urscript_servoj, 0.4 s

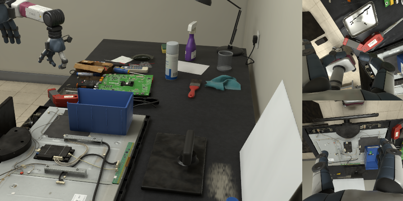R joints 169 11 56 83 -27 -90 -38, 490 -39 1207, 0 0 -100, 0 100 0, 126, tips 0 -75 145, 23 74 147, 0 74 147, -23 74 147. L joints 153 74 47 110 103 90 -1, 495 424 956, -1 0 -100, 84 -54 -1, 29, tips 0 24 129, 23 -100 131, 0 -22 131, -23 -102 129. Torso joints 134. Camera 1206 -1347 1669, -14 89 -43, 99 16 2
servoj([2.9545, 0.1838, 0.9736, 1.4464, -0.4719, -1.5710, -0.6697]) # right
rq_move(0) # right
set_thumb([0.000, -0.075, 0.145]) # right
set_index([0.023, 0.074, 0.147]) # right
set_middle([0.000, 0.074, 0.147]) # right
set_ring([-0.023, 0.074, 0.147]) # right
servoj([2.6763, 1.2868, 0.8154, 1.9245, 1.7939, 1.5639, -0.0178]) # left
rq_move(196) # left
set_thumb([0.000, 0.024, 0.129]) # left
set_index([0.023, -0.100, 0.131]) # left
set_middle([0.000, -0.022, 0.131]) # left
set_ring([-0.023, -0.102, 0.129]) # left
set_torso([0.134])

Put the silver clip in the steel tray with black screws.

halt
